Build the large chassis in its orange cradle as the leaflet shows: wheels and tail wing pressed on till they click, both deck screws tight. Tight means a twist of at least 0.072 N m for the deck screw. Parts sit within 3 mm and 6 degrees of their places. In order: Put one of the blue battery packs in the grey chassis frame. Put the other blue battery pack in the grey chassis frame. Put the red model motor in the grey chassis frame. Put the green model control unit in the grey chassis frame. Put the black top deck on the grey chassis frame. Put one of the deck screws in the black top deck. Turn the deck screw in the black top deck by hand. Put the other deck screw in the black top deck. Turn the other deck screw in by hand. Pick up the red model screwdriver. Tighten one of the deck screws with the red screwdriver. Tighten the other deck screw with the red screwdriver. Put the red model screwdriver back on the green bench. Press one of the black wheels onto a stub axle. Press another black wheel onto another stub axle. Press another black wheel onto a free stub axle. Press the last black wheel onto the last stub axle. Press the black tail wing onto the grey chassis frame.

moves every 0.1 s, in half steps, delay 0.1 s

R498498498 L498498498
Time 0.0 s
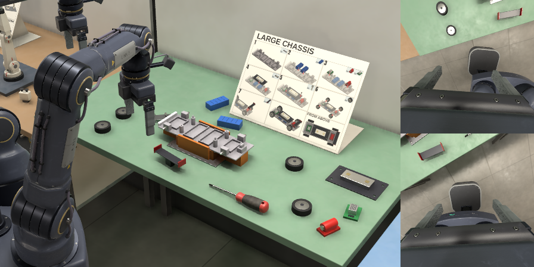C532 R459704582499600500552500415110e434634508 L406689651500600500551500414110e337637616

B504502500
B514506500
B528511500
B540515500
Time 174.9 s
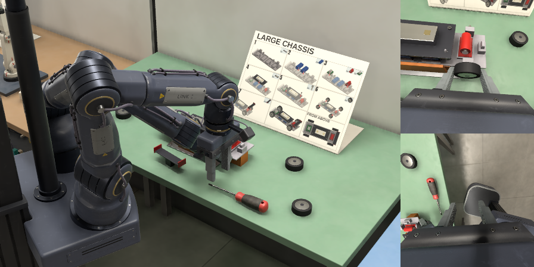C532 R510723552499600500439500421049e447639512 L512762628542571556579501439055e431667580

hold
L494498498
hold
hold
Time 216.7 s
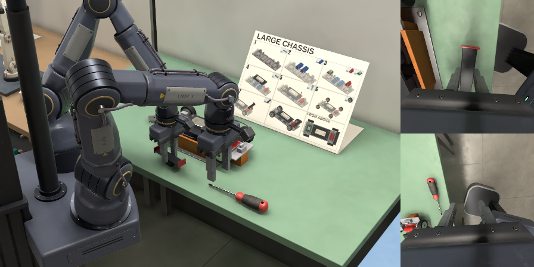C532 R510723552499600500439500421049e447640512 L472768633500600501429500429027e429645647

L498496500
L498480500
L498460500
L498446500
L498444500
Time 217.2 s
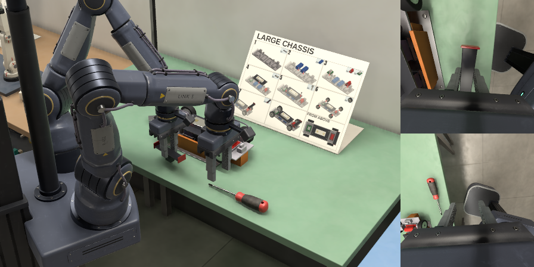C532 R510723552499600500439500421049e447640512 L472762633500600501429500429027e426643648

L498462500
hold
hold
hold
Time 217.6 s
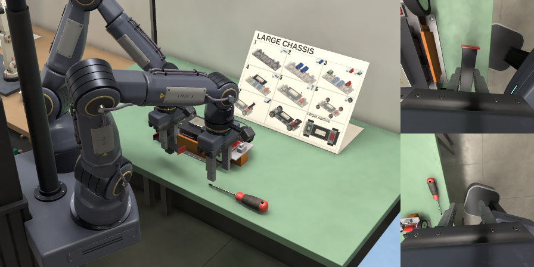C532 R510723552499600500439500421049e447639512 L472756633500600501429500429027e420640649

L500470500500502500500
L508442500500508500500
L538434502500530500500
L570446504500552500500
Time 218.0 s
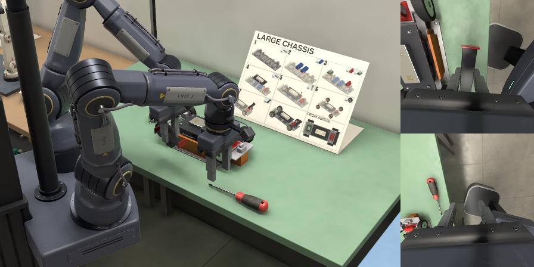C532 R510723552499600500439500421049e447640512 L474748633500600501425500434027e417639650

L592470504500568500500
L606488504500580500500e574540506
L612498504500586500500
L610500504500584498500
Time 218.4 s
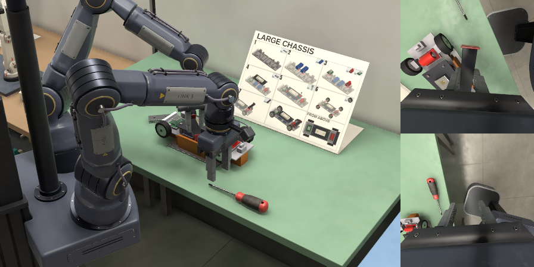C532 R510723552499600500439500421049e447640511 L498743634499600501401499489027e432647652

L606500506500582498500
L602502506500580498500
L592508504500572498500
L574516502500558498500
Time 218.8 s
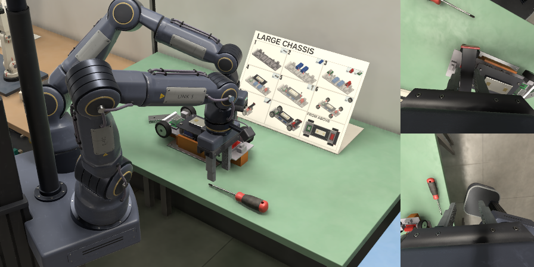C532 R510723552499600500439500421049e447640511 L518743635499600500408499540027e444658654

L546528502500538498500
L520536502500518498500
L504522500
hold
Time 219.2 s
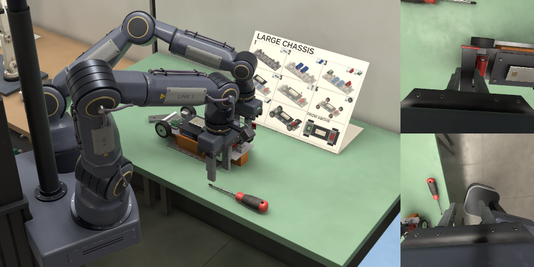C532 R510723552499600500439500421049e446640511 L527750635500600500421500561027e453669653

L498498500
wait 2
L498500502498500500500
L500504504
L500508504
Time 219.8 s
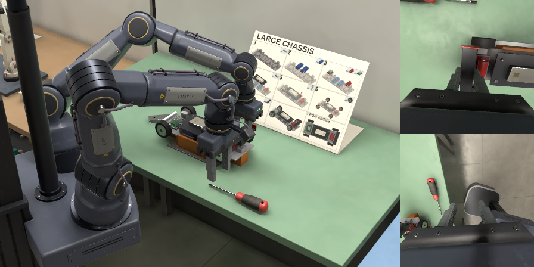C532 R510723552499600500439500421049e447640511 L527750635500600500420500561027e454669653

L498510502
L496508502
hold
hold
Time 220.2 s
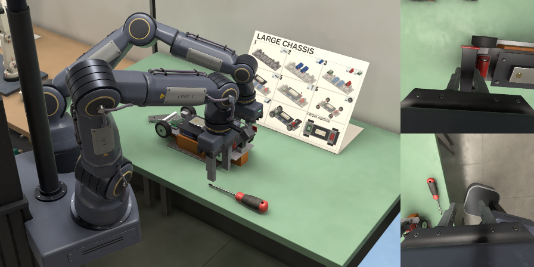C532 R510723552499600500439500421049e447640511 L528752636500600500420500561027e454670653

hold
L498504498
L498508498
L496510500
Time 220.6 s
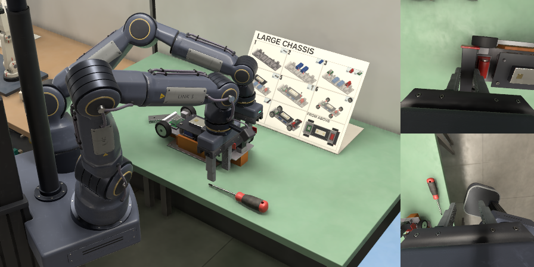C532 R510723552499600500439500421049e447640511 L528753636500600500420500561027e454670653

L496510500
L496510500498500502500
hold
hold
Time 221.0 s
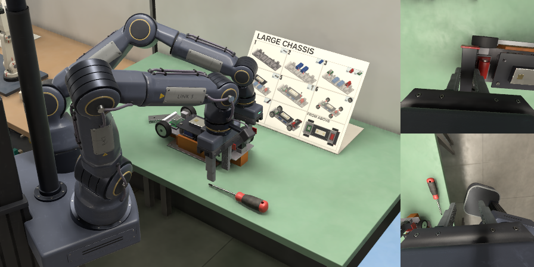C532 R510723552499600500439500421049e447640511 L528753636500600500420500561027e455671653

L496506498
L496502498
L496498498
L496494498
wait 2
L496496498498500500515
hold
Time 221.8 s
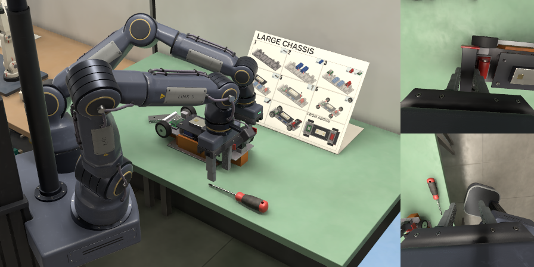C532 R510723552499600500439500421049e446640511 L528753636500600500421500561027e454671653

hold
hold
hold
hold
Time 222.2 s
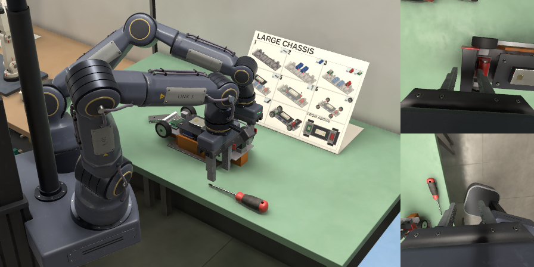C532 R510723552499600500439500421049e446640511 L527753635500600499421500561042e454670653

hold
L498500502
hold
hold
L496470500
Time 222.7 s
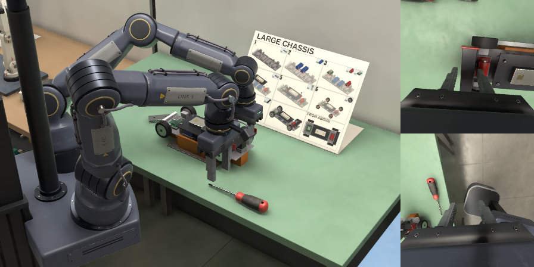C532 R510723552499600500439500421049e447640511 L527753636500600499421500561042e454671653

L492438500
L482418494
L470412490
L466412486
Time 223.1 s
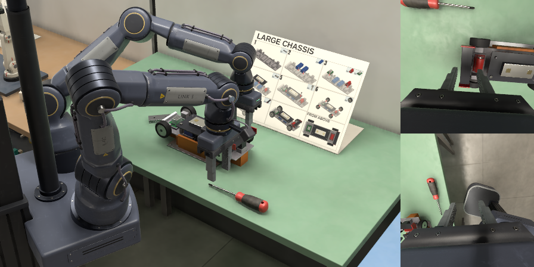C532 R510723552499600500439500421049e447640511 L525740635500600499421501561042e451666653

L470422488
L476438492
L484454496
L490476498
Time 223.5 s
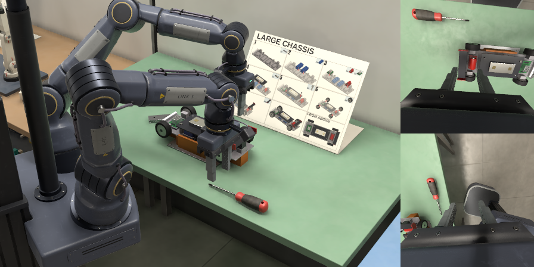C532 R510723552499600500439500421049e447640511 L520724632500600499420501561042e444657652

hold
hold
hold
L498498500
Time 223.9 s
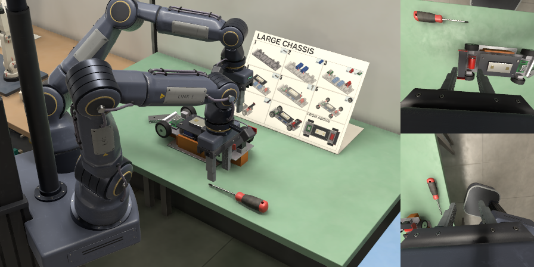C532 R510723552499600500439500421049e447640511 L519723632500600499421500561042e444657652

hold
hold
hold
hold
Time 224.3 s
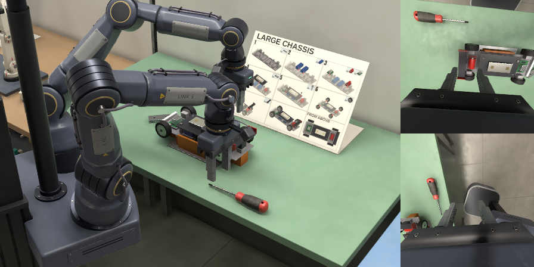C532 R510723552499600500439500421049e447640511 L519723632500600499421500561042e444657652

done
